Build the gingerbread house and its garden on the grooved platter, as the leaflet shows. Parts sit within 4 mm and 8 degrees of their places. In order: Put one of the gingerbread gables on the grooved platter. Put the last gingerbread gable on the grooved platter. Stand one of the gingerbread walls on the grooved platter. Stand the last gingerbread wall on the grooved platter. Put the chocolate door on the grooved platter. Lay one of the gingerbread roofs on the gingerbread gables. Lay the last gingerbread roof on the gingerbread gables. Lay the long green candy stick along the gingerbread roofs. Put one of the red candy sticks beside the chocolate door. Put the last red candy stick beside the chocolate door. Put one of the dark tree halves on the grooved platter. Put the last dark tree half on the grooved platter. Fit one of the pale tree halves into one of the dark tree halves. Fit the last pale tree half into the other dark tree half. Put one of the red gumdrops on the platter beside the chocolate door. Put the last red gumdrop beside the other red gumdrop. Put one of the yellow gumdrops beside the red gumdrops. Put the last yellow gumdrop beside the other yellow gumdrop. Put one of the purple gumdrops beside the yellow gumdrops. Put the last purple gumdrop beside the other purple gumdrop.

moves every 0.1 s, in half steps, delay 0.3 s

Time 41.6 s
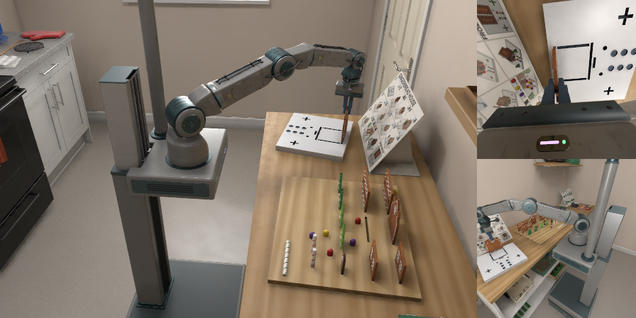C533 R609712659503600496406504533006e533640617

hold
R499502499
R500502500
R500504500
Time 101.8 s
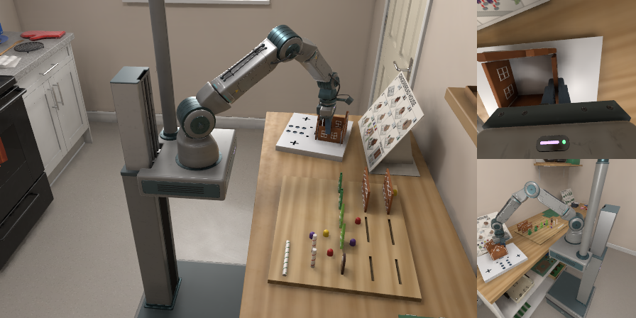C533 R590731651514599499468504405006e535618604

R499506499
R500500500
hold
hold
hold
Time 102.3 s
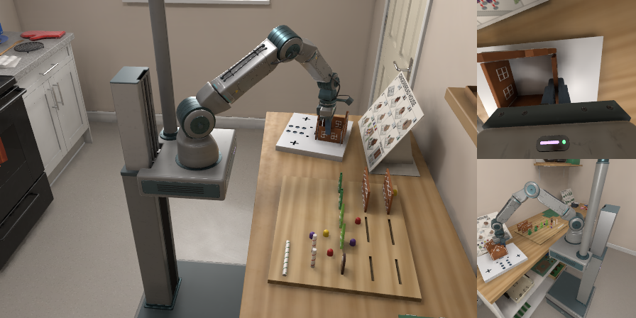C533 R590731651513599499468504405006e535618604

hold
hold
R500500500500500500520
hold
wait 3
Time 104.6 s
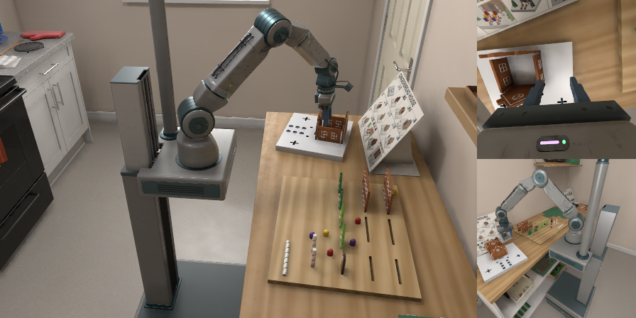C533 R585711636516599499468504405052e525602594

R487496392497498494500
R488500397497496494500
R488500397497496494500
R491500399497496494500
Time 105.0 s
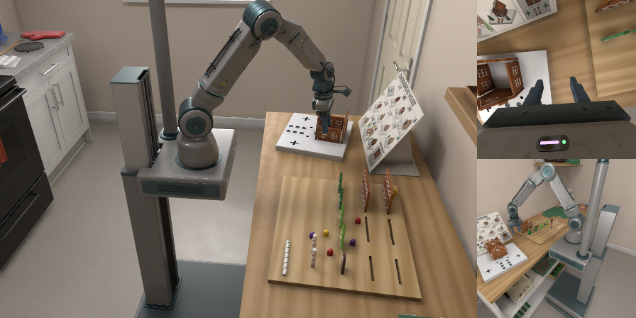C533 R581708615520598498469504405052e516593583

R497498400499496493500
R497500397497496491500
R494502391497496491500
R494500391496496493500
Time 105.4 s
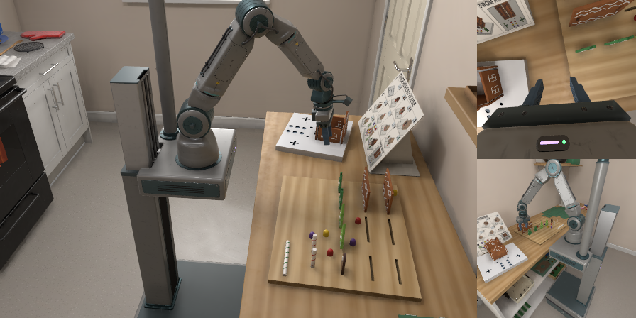C533 R579708594524597497472504404052e510588574

R496498390497496494500
R495500392499496493500
R493502392497496491500
R493502395497496491500
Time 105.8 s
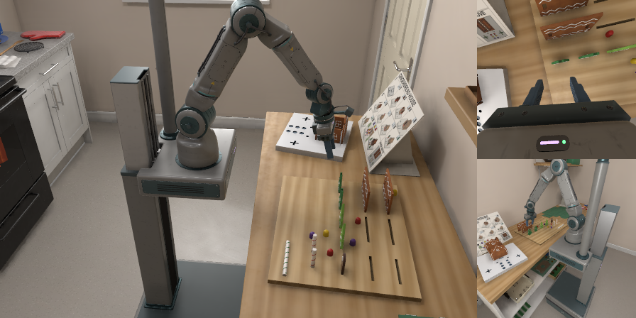C533 R579708572530595496475504403052e505586566

R494502397499496493500
R497502397499498493500
R500504397497496491500
R497504400497496491500
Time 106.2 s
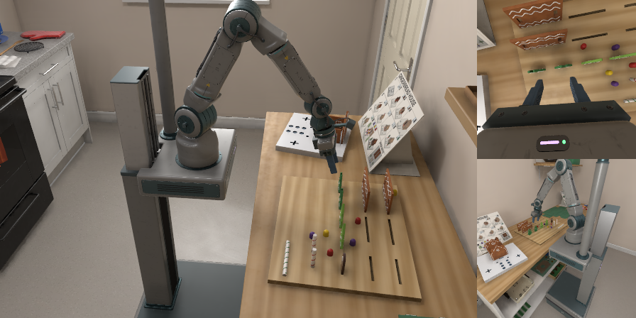C533 R578708550535594496479504402052e501585556

R495504398497496491500e474518428
R493502395499496493500
R494500394499496493500
R494500394497496491500
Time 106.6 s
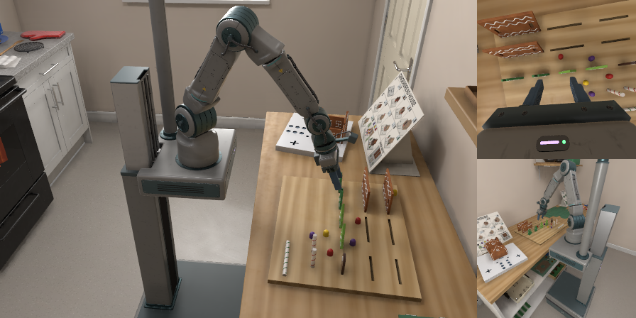C533 R578709528540591496481504402052e498587544

R493508398496498493500
R491516399497498494500
R493526404499498493500
R491534408499498493500
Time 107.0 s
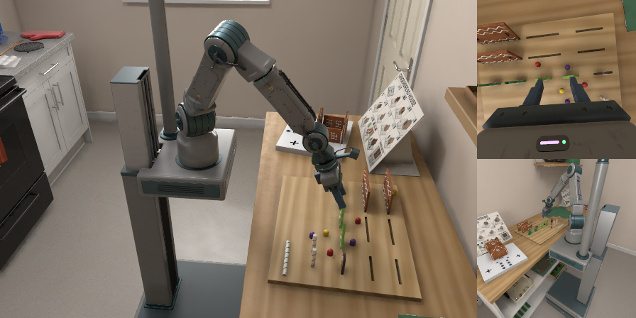C533 R577709506545589496485504401052e491593527

R491540416499500493500
R489540426
R488536436499500496500
R486528449
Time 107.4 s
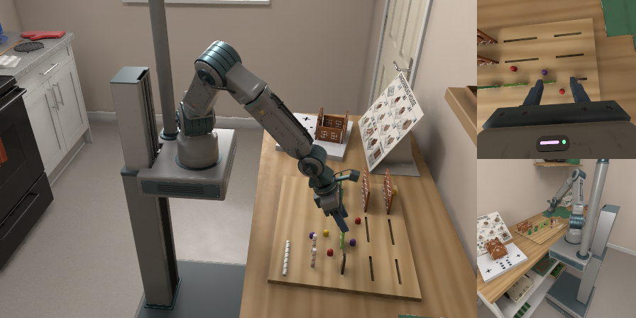C533 R575715487549587496486503401052e486601513

R491520462
R495514474
R496510484
hold
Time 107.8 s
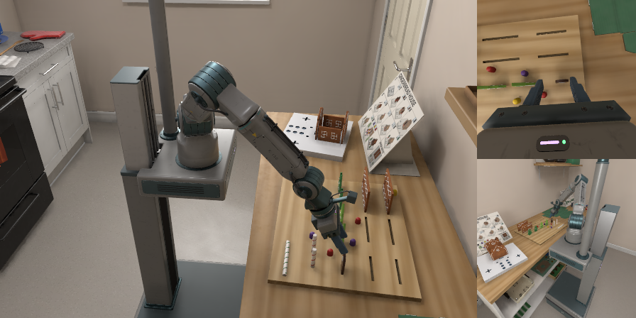C533 R573722474551586496486503401052e482611503

hold
hold
hold
R503504500500500497496
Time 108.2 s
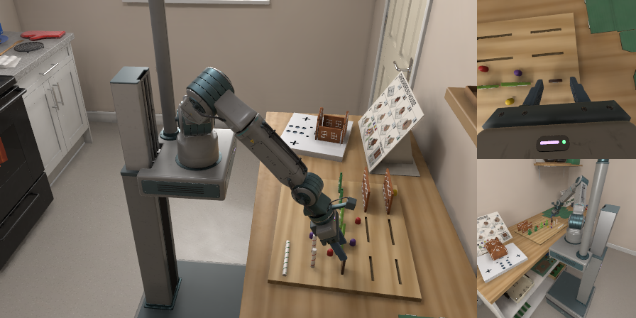C533 R572724471551586495486503401052e481614500

R504508501
R503516503
R503524506
R503532506
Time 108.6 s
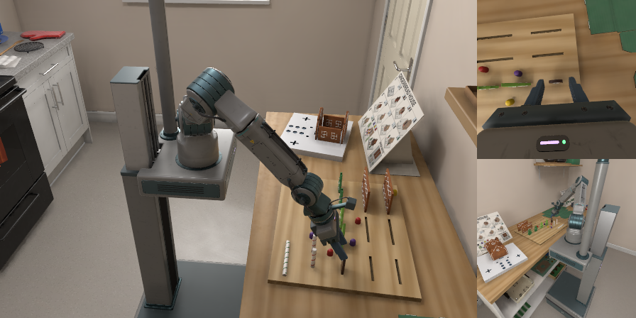C533 R573724471552585495486503401048e481614500

R503536503
R503540500
R500540497
R499534499
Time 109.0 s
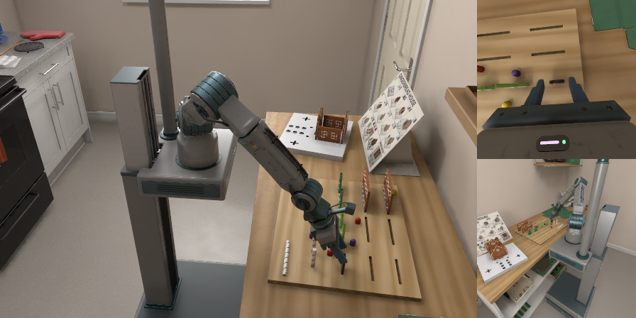C533 R573729472552585496486503401048e483616499

R500524500
R500516500
R500510500
hold
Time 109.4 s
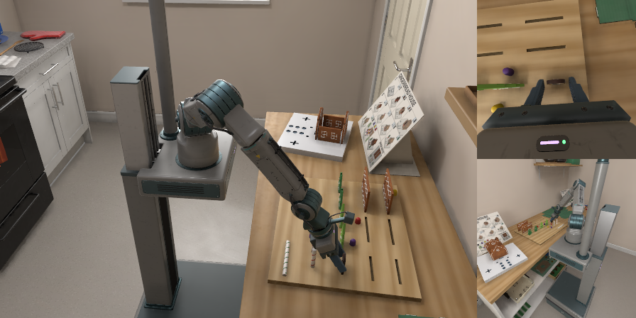C533 R573737472552585496486503401048e487620497

R500502500
hold
hold
R500500500500500500496
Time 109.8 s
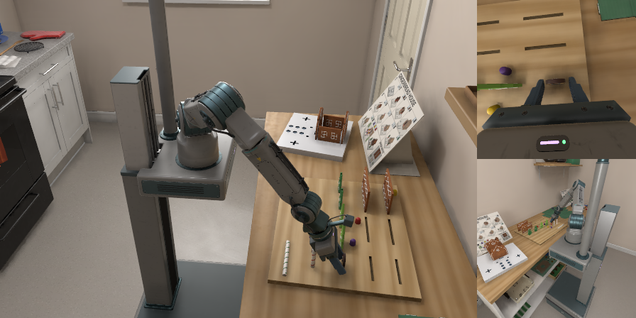C533 R573739472552585495486503401048e488622496

hold
R500500500500500500496
hold
R499500501500500500496
hold
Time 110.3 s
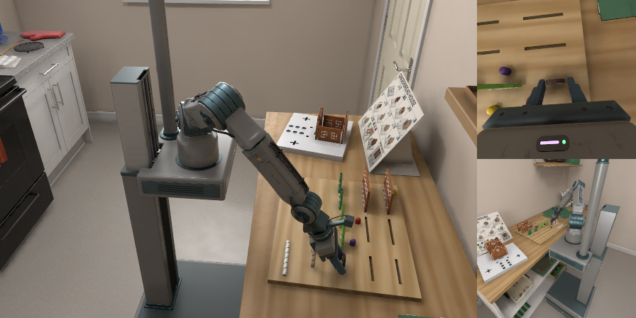C533 R573739472552585495486503401044e488622496

R500500500500500500496
hold
R500500500500500500496
hold
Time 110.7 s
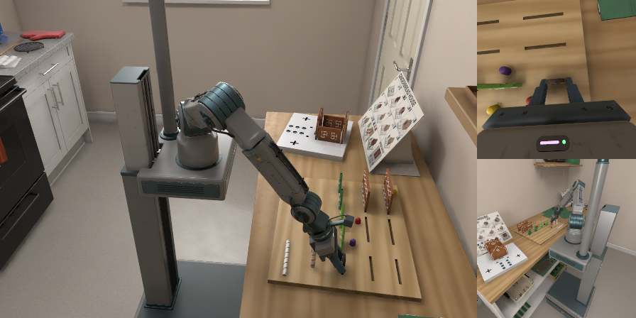C533 R573739472552585495486503401036e488622496

R500500500500500500496
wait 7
R500494500
R500486500
R500478500
R500472500
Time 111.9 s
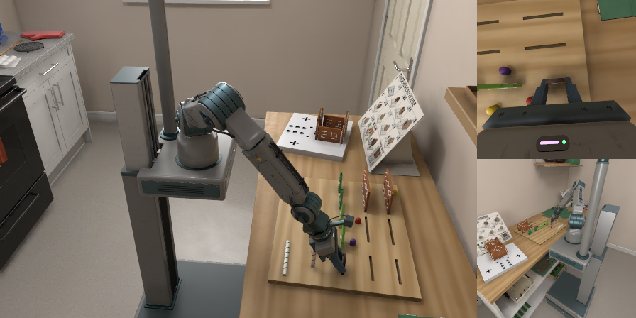C533 R573739472552585495486503401033e488622496

R500464500
R499454501
R497446508
R497438520
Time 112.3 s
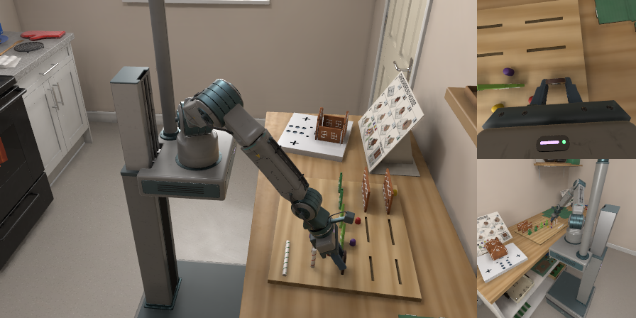C533 R573735472552585495486503401033e486620497

R494432537
R492430552
R489434561
R489440561e478448549
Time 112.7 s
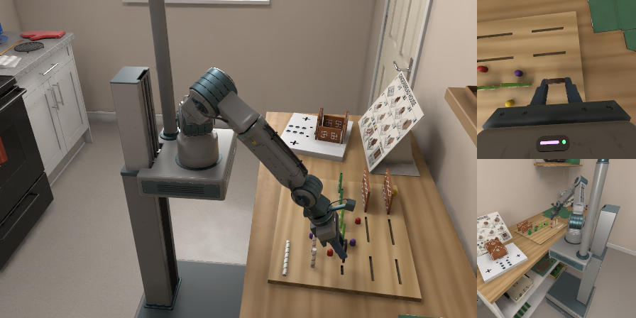C533 R573724474553585495486503401033e482613501

R492452566500500500500
R494464573
R499478585500502500500
R502490591
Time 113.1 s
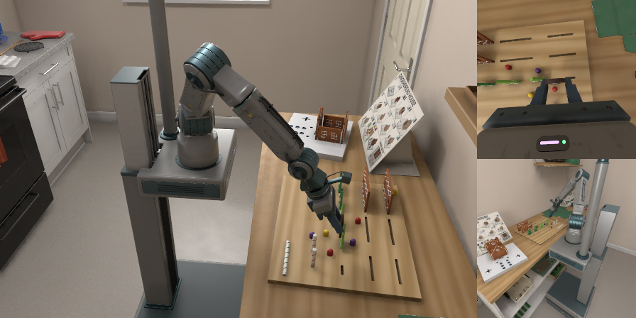C533 R571711485553585495486503401033e478601511

R500496592500502500500
R500496592501502501500
R499498593501502501500
R500500592500504500500
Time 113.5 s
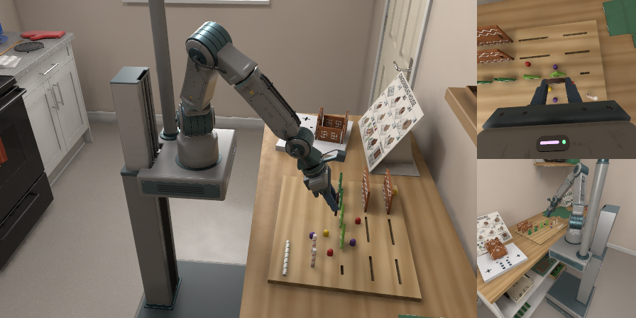C533 R570705502553585494485503401033e481591525

R502502591
R505502591500502500500
R506502586501502501500
R508502582
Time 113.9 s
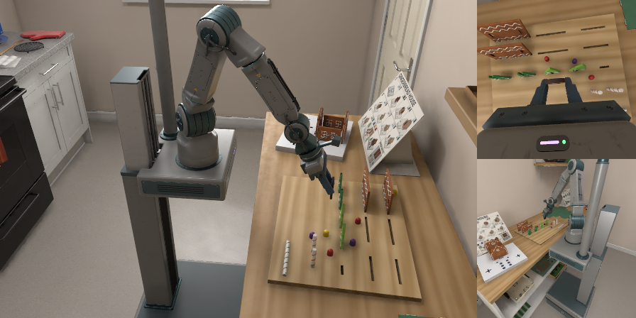C533 R570705521552585494483503402033e487585541

R506500578500502500500
R502500576500502500500
R499500576500502500500
R501502575499502501500
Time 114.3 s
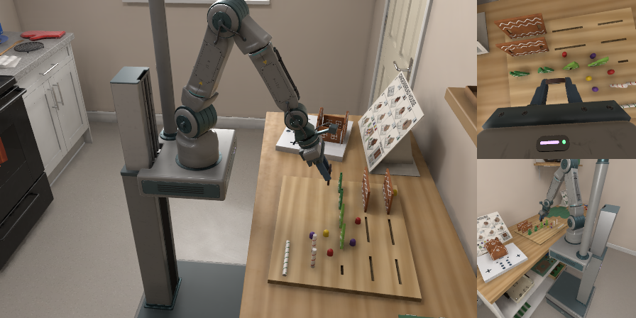C533 R571706539552585493481503402033e492582557

R505502574
R506504578500502500500
R505502579
R503500583500502500500
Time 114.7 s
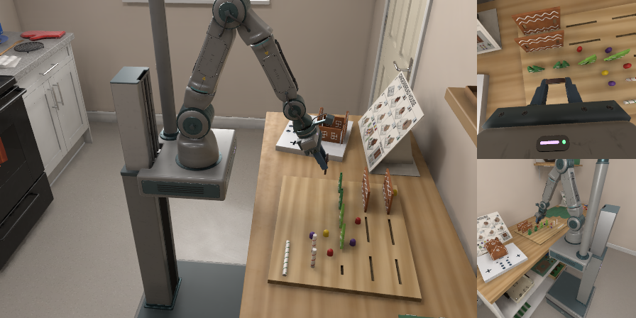C533 R571706554552585492479503402033e494581572

R503500589
R503502595500502500500
R503504595500502500500
R503506592500502500500
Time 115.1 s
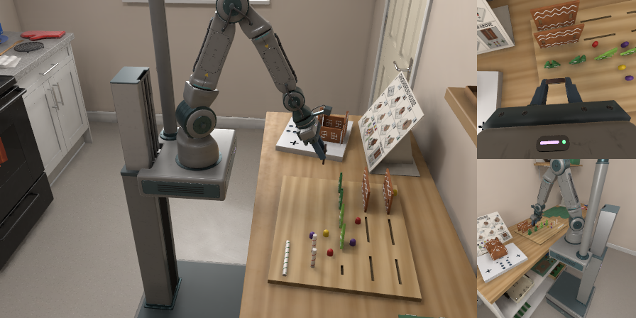C533 R571706570551585491478503403033e493582588

R503508589500502500500
R505508591500502500500
R505510591500502500500
R505512593500502500500
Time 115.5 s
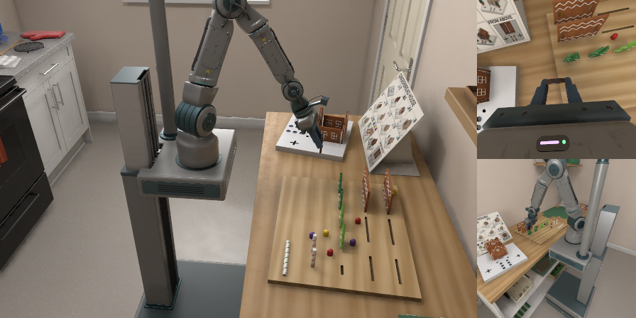C533 R572707589551585490476503403033e490585605

R503514595
R503516595500502500500
R506516592
R509516589501502499500
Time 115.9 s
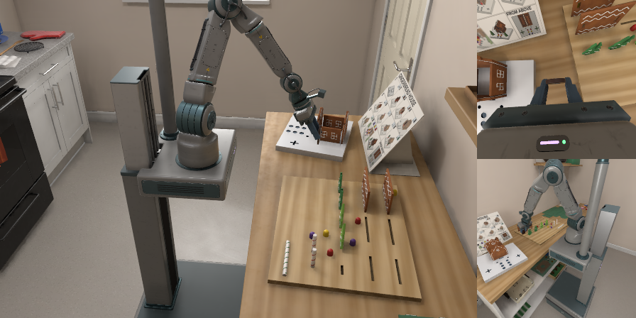C533 R572709608551585489474503403033e486591621

R509516589501502499500
R508514591500502500500
R506512592500502500500
R508512591500502500500
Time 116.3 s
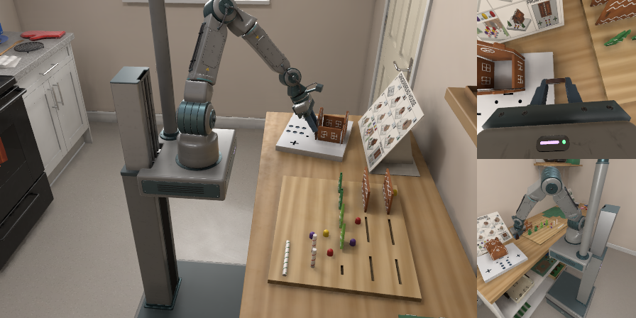C533 R574712628551585488473503404033e481600635

R508512591500502500500
R508512591
R506512589503502500500
R505516576
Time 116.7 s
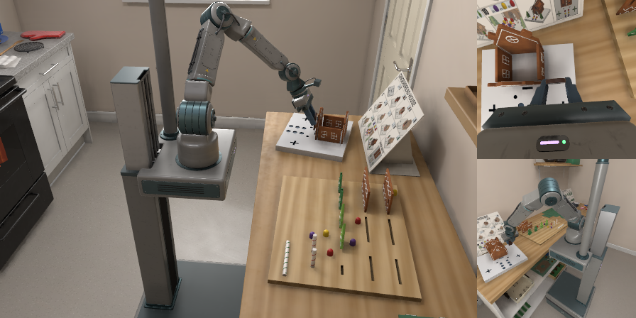C533 R575715647551585487471503404033e477610646

R509526555500502500500
R511534534
R513540519
R511540509
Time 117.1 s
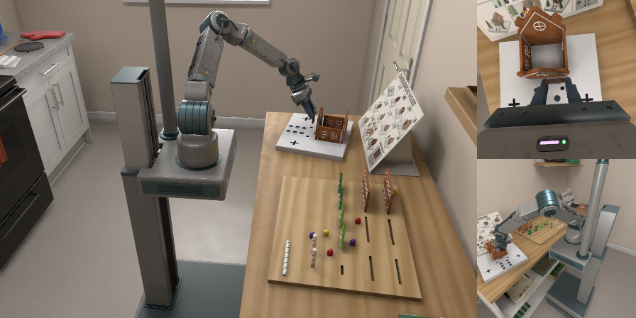C533 R576718665550585487469503405033e476620654

R508536503
R506526500
R503518497
R501512499
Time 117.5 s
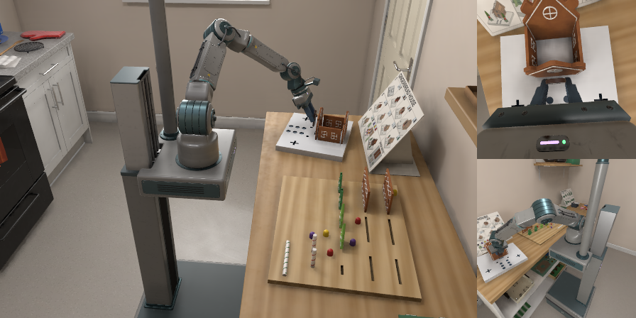C533 R578726670550585486469502405033e479628658

hold
hold
hold
hold
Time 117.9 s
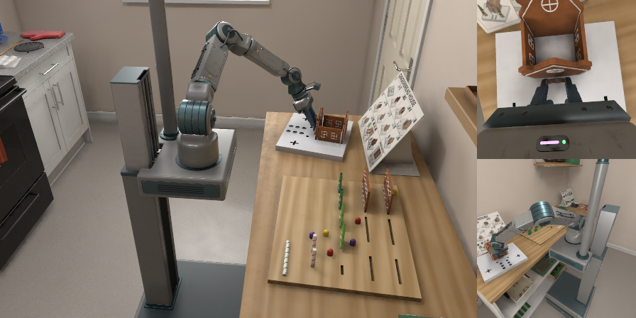C533 R579730670550585486469503405033e480630658

hold
R501502499
R504504496
R504506496501500499500
R506506497
R506506497
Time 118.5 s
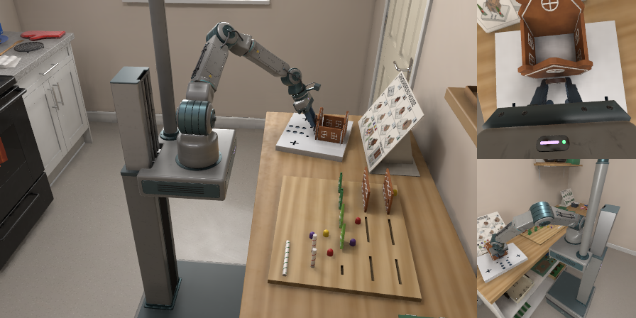C533 R579731670550585486469503405033e481630659

R506506497
R503504497
hold
R500500497
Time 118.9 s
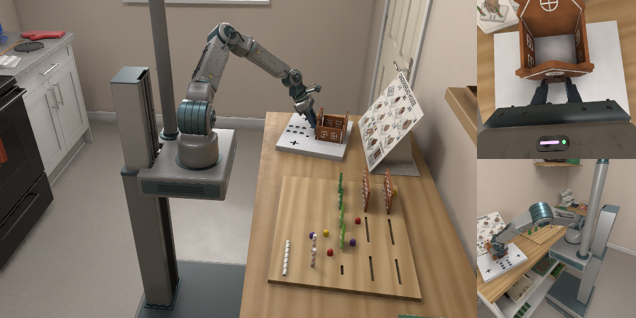C533 R580732669551585486469503405033e482631659

R500502497
R501504499
R500506500
R499506501
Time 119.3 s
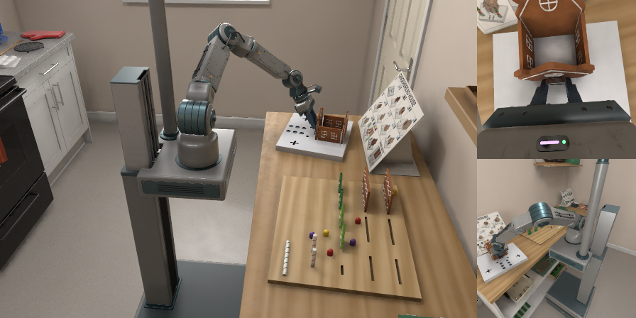C533 R581732669551585486469503405033e482631659

R499506501
R500504500
R500504497
hold
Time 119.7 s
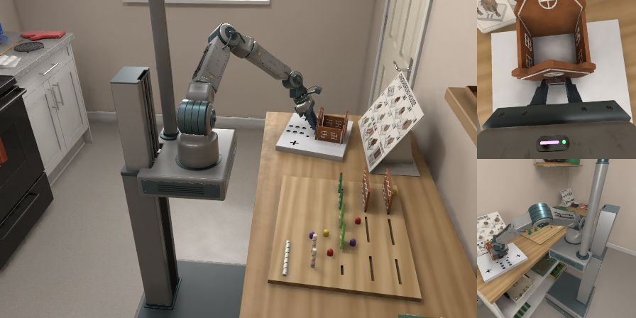C533 R581734669551585486469503405033e482632659

R499504499
R500506500
R500500500
hold
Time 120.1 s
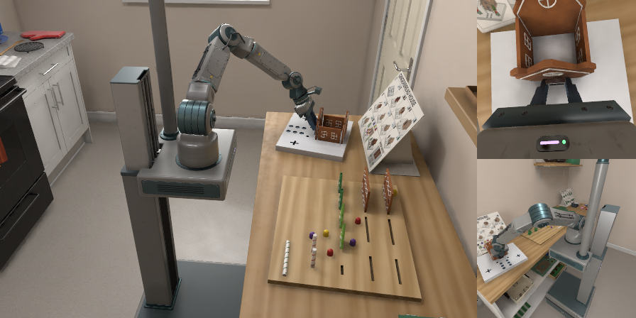C533 R581734669551585486469504405033e482632659

hold
hold
hold
hold
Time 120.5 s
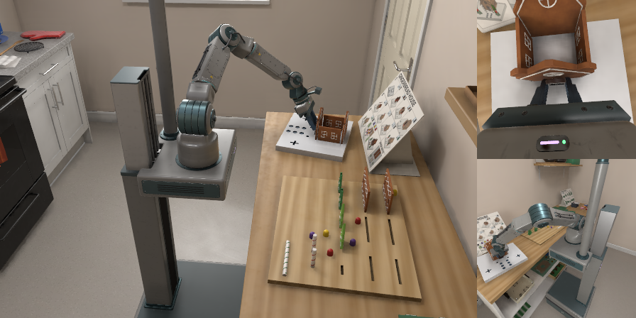C533 R581734669551585486469503405033e482632659

R499500501
hold
R499500501
R499500501
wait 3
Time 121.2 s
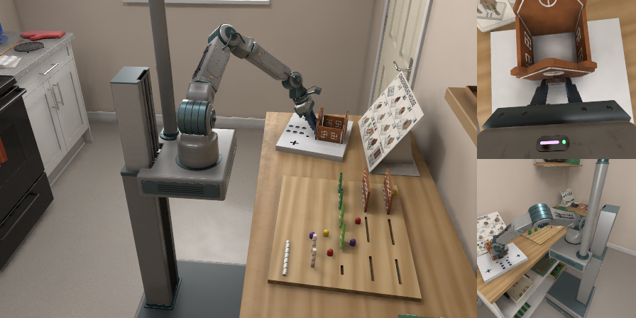C533 R580734669551585486469503405033e482632659

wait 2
R500502500
R500504500
R500504500
R500504500
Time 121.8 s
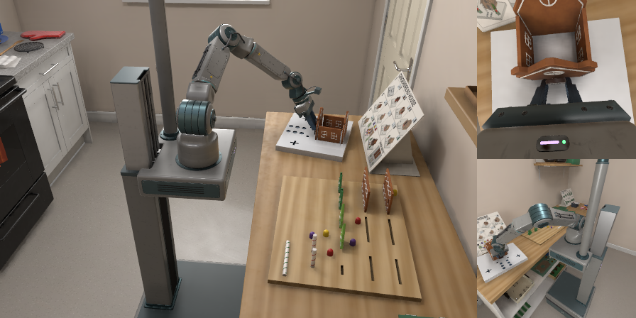C533 R580734669551585486469503405033e482632659

hold
R501504499
hold
R500504500
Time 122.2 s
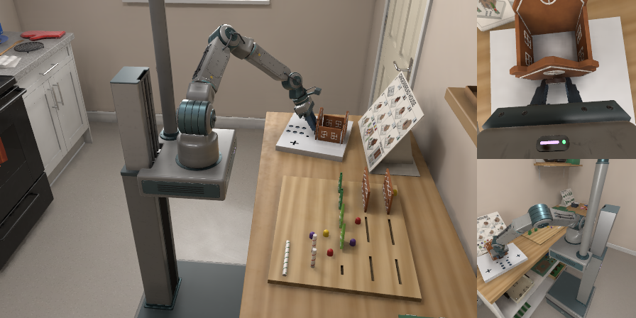C533 R580735669551585486469503405033e482633659

R500502500
R499504499
R499504499
R500504500
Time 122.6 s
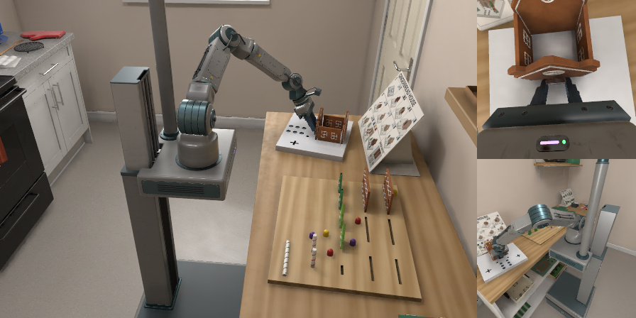C533 R580736669551585486469503405033e483633659

R501504501
R500506500
hold
R500504500
